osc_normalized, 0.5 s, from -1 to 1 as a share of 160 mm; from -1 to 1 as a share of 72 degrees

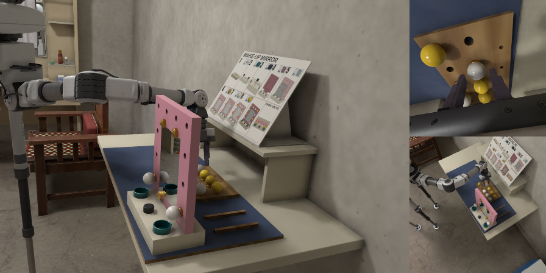R 874 -34 65, 14 -30 -94, 91 42 0, 41. Base. Camera 909 -1170 501, -2 96 -28, 100 4 7

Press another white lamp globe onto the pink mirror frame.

[-0.007, -0.003, -0.098, 0.000, 0.000, 0.000, 0.56, 0.000, 0.000, 0.000]
